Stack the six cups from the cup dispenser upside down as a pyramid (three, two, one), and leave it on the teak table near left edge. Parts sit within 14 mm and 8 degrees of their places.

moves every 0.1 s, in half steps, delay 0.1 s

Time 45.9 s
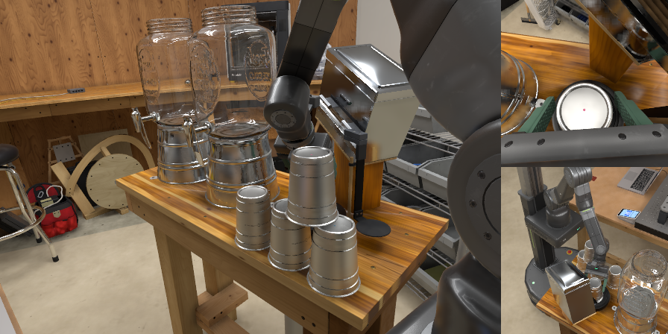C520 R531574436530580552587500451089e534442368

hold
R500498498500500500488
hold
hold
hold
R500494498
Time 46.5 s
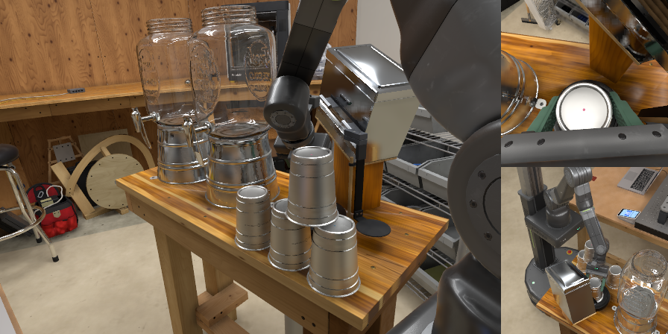C520 R531574436530580552587500451073e533442368

R500484496
R500474496
R500464498
R500462498
R500466498
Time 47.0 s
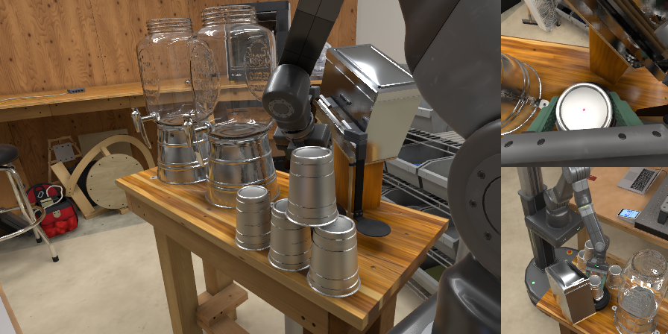C520 R531568436530580552587500451073e535439364

R502478498
R502488498
R500496498
hold
hold
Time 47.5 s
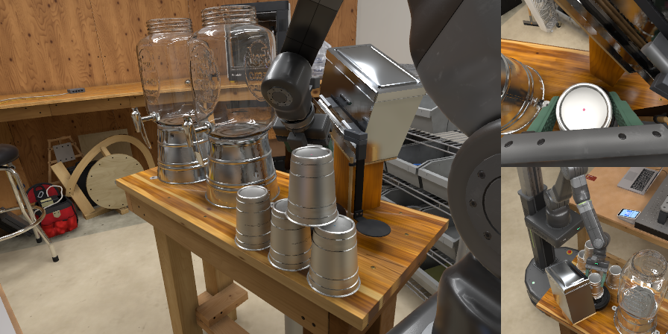C520 R531564436530580552587500451073e537437361

hold
R502512498
R502524498
R500532498
R500534498
R500534498
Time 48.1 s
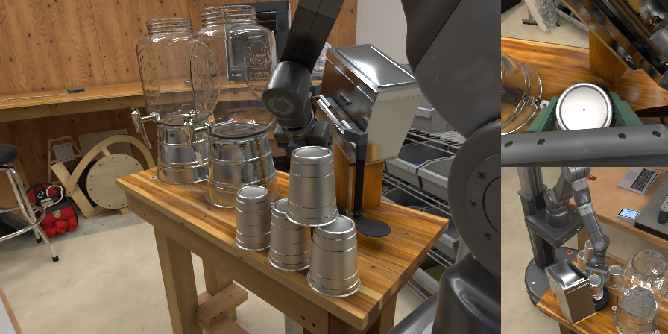C520 R531569436530580552587500451073e535439364

R500528498
R502522498
R502514498
R498506500
R494500501
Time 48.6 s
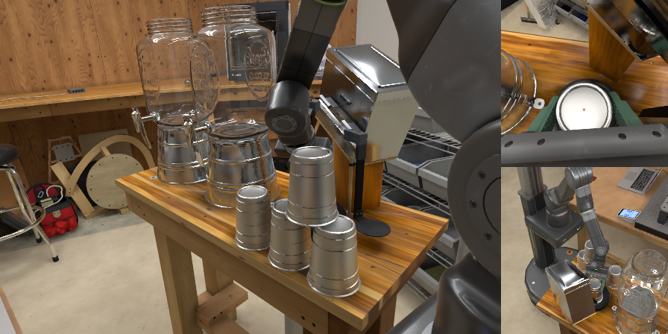C520 R531576436530580552587500451073e533444370

R494496501
R498492500
R500492498
R502492498
R500492498
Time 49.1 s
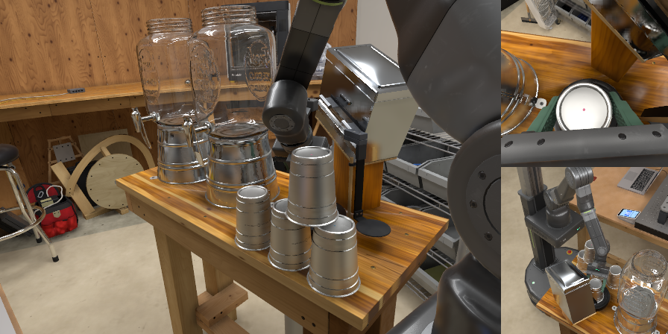C520 R530576436530580552587500451073e533444369

R500490498
R500490498
R502490498
R502490498
R500488498
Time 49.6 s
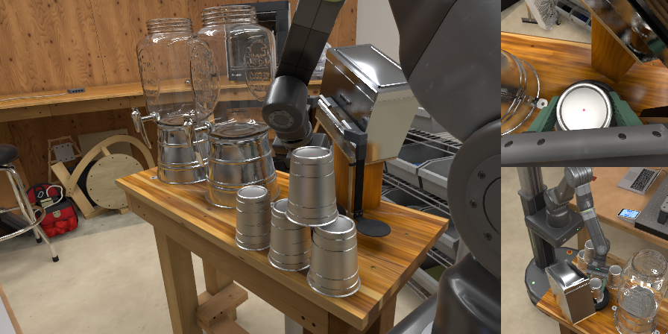C520 R530574437530580552587500451073e533443368

R500486498
R500484498
R500480498
R500474498
R500468498
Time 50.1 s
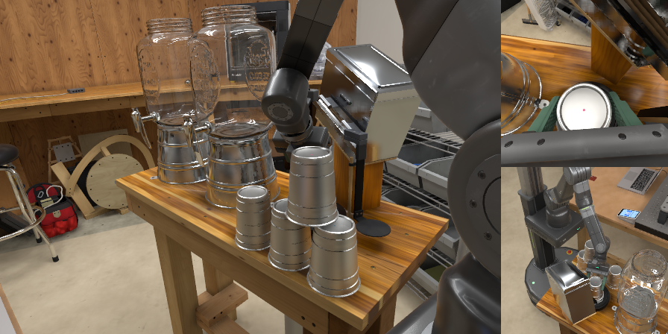C520 R530570437530580552587500451072e534440365

R500466498
R500478496
hold
hold
hold
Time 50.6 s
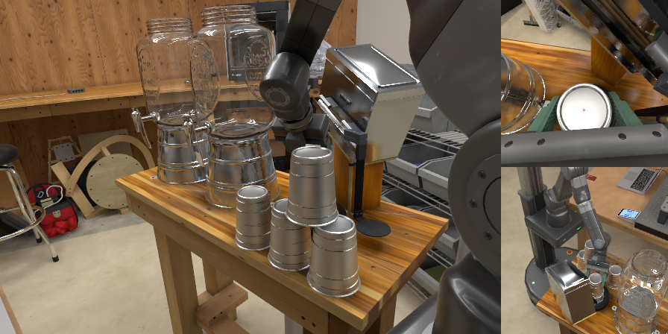C520 R530564436530580552587500451072e536437361

R502482498
R502462498
R502438498
R500418498
R500404498
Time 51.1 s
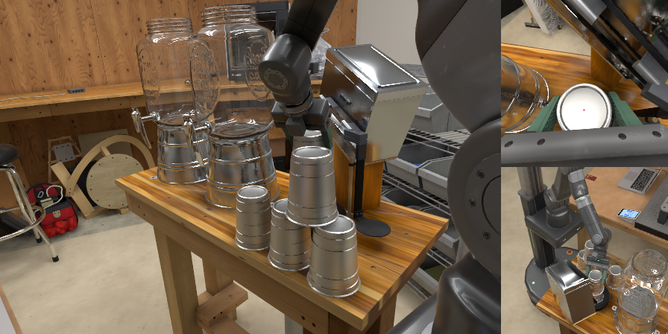C520 R530554436530580552587500451072e538433356

R495404492
R475424470500496500500
R455450446500494500500
R441476431500494500500
R435494426500492500500
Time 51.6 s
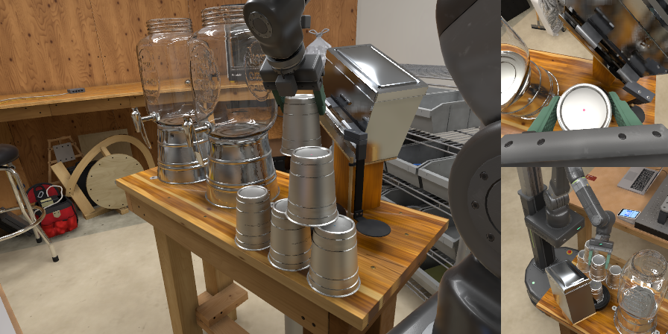C520 R523534428528580553588500453072e542425338

R435510426500492500500
R439524429500494500500
R453542444
R468552461
R482554478
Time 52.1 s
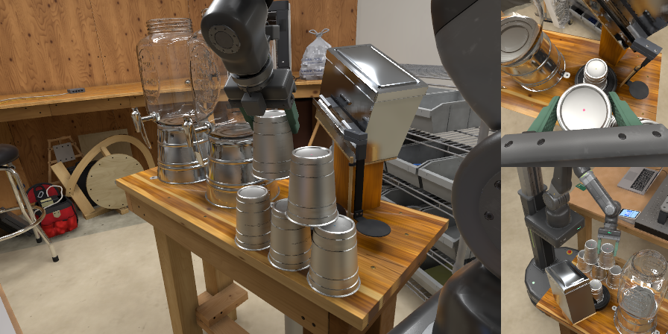C520 R509539412525580555591500458072e536424332

R493546489
R498534496
R502524498
R502518498
R500512498
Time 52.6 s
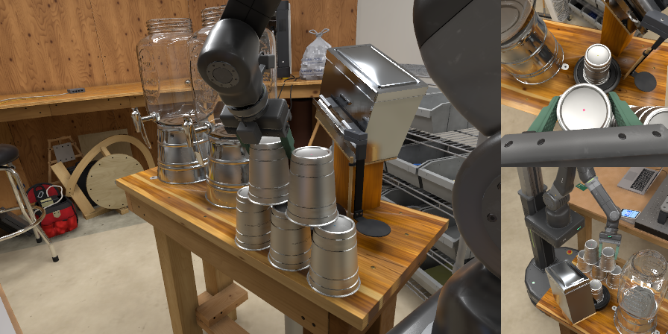C520 R506551409526580555591500458072e530427338

R500504500
hold
hold
R502500500500500500511
hold
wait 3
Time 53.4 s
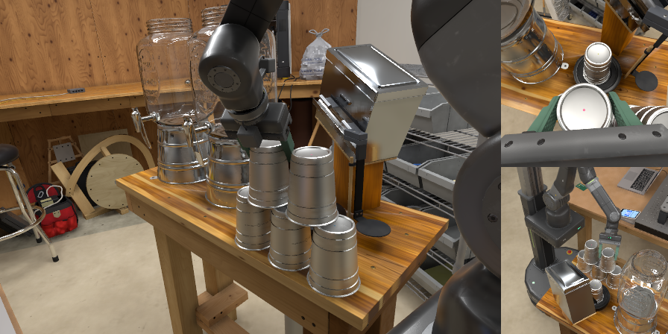C520 R506552409525580555591500458073e529428339

R500500498
R502492500
R504476502
R515470513498502502500
R531478533492506505500
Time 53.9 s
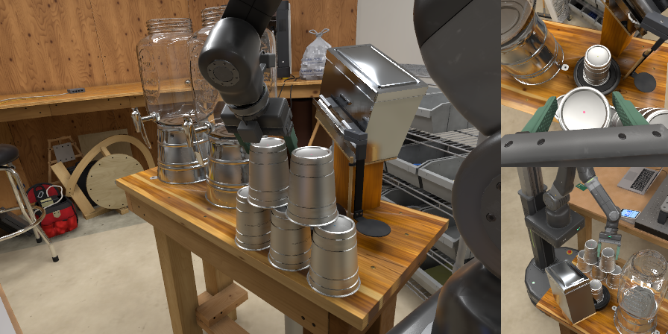C520 R507550409525580554591500458083e530427338

R543496546487512507500
R545514546483516510500
R544530544481518510500
R547538548483516510500
R547540550489512509500
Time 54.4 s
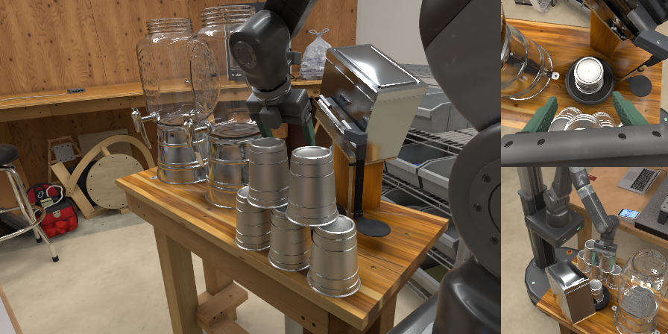C520 R518553422525589538584500446083e537429346

R545538550
R540534542
R531526535
R525518526
R518512518
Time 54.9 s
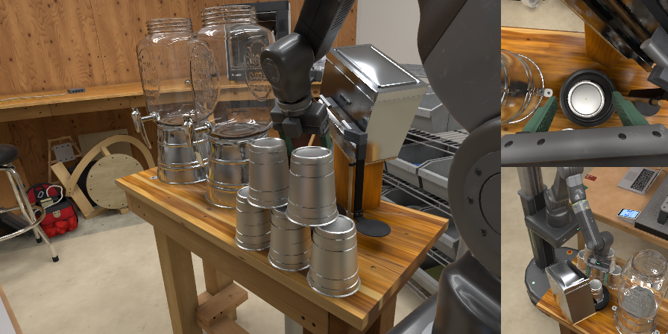C520 R529562434524591534582500443083e541436360

R511506509
R504502502
hold
hold
R498514496500500500507
R497530494
